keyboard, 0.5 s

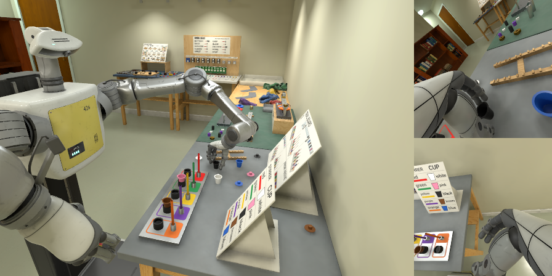R -210 357 354, -10 72 69, 77 50 -41, 47, tips 13 19 135, 26 83 135, 7 83 136, -11 44 71. L 53 553 965, -11 99 2, 60 8 -79, 47, tips 13 -19 134, 26 -82 136, 7 -82 136, -11 -43 71. Base. Camera 579, 1 40 92, 100 -1 0

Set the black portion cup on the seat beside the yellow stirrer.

L> x20 thumb 2 -13 0 index 0 8 0 middle 0 8 0
